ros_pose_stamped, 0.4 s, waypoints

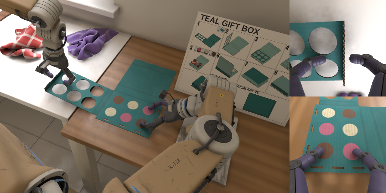R 474 -135 16, -12 73 -67, 99 17 0, 60, tips 0 -38 146, 0 38 146. L 411 223 31, -3 13 -99, -17 98 13, 43, tips 0 30 130, 0 -30 131. Base. Camera 17 -355 710, 58 30 -76, 53 -85 6
right_pose: {position: {x: 0.4736, y: -0.1353, z: 0.0163}, orientation: {x: -0.591, y: -0.699, z: -0.261, w: 0.309}}
right_gripper: {position: 0.0597}
right_thumb: {thumb_x: 0.0000, thumb_y: -0.0380, thumb_z: 0.1462}
right_index: {index_x: 0.0000, index_y: 0.0382, index_z: 0.1463}
left_pose: {position: {x: 0.4114, y: 0.2226, z: 0.0313}, orientation: {x: 0.086, y: -0.994, z: -0.066, w: 0.007}}
left_gripper: {position: 0.0430}
left_thumb: {thumb_x: 0.0000, thumb_y: 0.0298, thumb_z: 0.1305}
left_index: {index_x: 0.0000, index_y: -0.0298, index_z: 0.1310}
base: {forward: 0.0000, left: 0.0000, turn_left: 0.000}

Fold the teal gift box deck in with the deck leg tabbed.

right_pose: {position: {x: 0.4719, y: -0.1340, z: 0.0058}, orientation: {x: -0.591, y: -0.700, z: -0.259, w: 0.305}}
right_gripper: {position: 0.0672}
right_thumb: {thumb_x: 0.0000, thumb_y: -0.0423, thumb_z: 0.1469}
right_index: {index_x: 0.0000, index_y: 0.0416, index_z: 0.1467}
left_pose: {position: {x: 0.4116, y: 0.2213, z: 0.0264}, orientation: {x: 0.085, y: -0.994, z: 0.062, w: -0.003}}
left_gripper: {position: 0.0426}
left_thumb: {thumb_x: 0.0000, thumb_y: 0.0299, thumb_z: 0.1304}
left_index: {index_x: 0.0000, index_y: -0.0297, index_z: 0.1318}
